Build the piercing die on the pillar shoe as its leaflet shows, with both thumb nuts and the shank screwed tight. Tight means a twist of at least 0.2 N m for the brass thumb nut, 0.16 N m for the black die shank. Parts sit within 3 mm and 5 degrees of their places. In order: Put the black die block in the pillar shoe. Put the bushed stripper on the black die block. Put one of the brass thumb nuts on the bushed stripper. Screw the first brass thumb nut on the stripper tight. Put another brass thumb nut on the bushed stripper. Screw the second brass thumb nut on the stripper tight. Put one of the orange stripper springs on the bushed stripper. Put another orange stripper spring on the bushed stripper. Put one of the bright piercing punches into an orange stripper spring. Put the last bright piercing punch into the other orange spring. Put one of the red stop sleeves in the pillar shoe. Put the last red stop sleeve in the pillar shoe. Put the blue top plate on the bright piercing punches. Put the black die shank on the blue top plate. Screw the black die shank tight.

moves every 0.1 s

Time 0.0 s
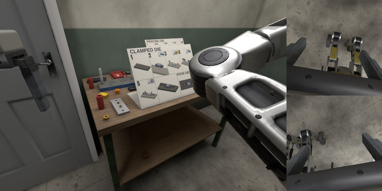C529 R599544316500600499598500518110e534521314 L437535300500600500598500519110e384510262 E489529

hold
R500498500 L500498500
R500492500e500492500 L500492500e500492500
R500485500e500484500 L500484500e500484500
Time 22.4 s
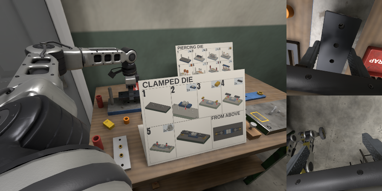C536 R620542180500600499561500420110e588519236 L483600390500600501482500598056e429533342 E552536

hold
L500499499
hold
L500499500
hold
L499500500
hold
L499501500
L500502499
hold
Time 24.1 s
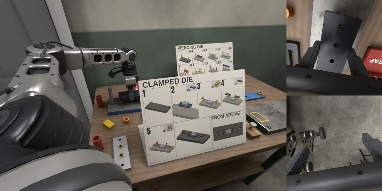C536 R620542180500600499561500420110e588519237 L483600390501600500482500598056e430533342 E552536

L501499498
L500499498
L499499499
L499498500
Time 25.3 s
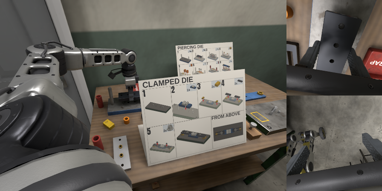C536 R620542180500600499561500420110e588519236 L483601390501600499482501598056e430533342 E552536

L501499499
L501500499499500500500
L500501499
L500500500
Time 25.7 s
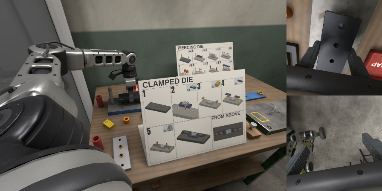C536 R620542180500600499561500420110e588519236 L483603390500600498482502598056e430533342 E552536

L500500500
L501500499
L501501499
L501500499499500500500
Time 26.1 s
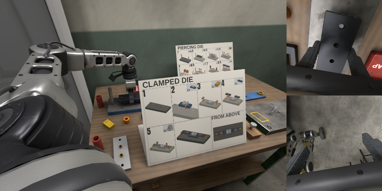C536 R620542180500600499561500420110e588519236 L483605390500600498482502598056e431533343 E552536

L500500500
L500501500
L500501499
L500500499500499500500
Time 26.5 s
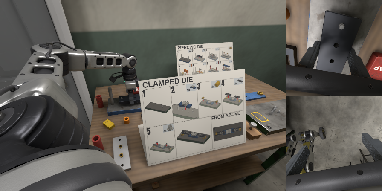C536 R620542180500600499561500420110e588519236 L483607390500600497482503598056e432533343 E552536

L500500499
L501501499499500500500
L500501499
L500500499
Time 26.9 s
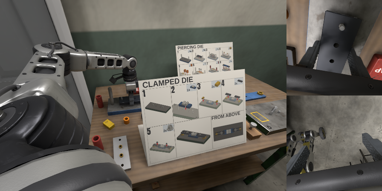C536 R620542180500600499561500420110e588519236 L483608390500600496482504598056e432533343 E552536

L500500499500500500500
L500500499
L500501500500500501500
L500501500
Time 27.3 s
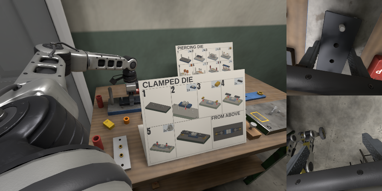C536 R620542180500600499561500420110e588519237 L483610390500600497482503598056e433534344 E552536

L500501499
L500502499
L500502499499501500500
hold
L499501499500501499500
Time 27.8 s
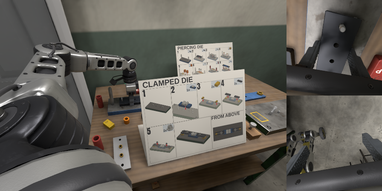C536 R620542180500600499561500420110e588519237 L483610390500600498482502598056e432534344 E552536

L499501499500500499500
L499500500
L500497500500500500500
R500500500
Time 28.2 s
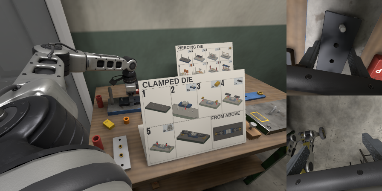C536 R620542180500600499561500420110e588519236 L483610390500600499482501598056e432534343 E552536

hold
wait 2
L500500500500500500515
L500500500500500500514
hold
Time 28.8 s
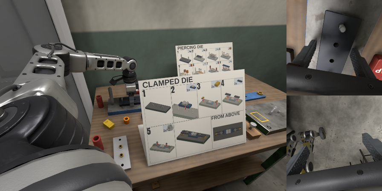C536 R620542180500600499561500420110e588519237 L483610390500600499482501598070e432534344 E552536

hold
hold
hold
L500500500
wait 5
L500501500
hold
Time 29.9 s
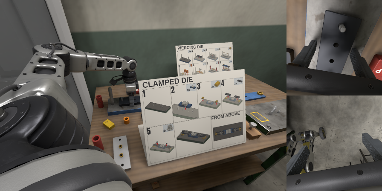C536 R620542180500600499561500420110e588519237 L483610390500600499482501598070e432534344 E552536

hold
L500499500
L499493500
L500486500
L501477499500504500500
